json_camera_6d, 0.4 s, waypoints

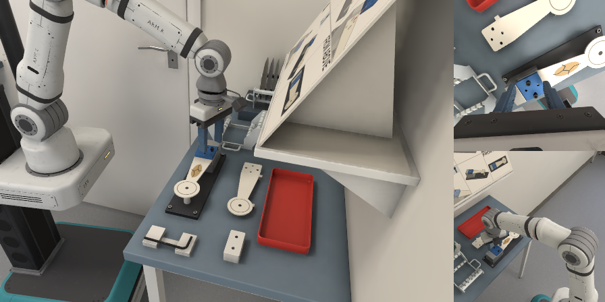R -42 -23 837, -5 82 58, -61 43 -67, 50. Camera 553, 4 -82 -57
{"arm": {"position": [-0.042, -0.023, 0.837], "rotation": [0.790, 0.386, -0.476, -0.611, 0.429, -0.665], "gripper": 0.050}}

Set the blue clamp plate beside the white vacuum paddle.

{"arm": {"position": [-0.050, -0.025, 0.838], "rotation": [0.074, 0.579, -0.812, -0.996, -0.005, -0.094], "gripper": 0.062}}
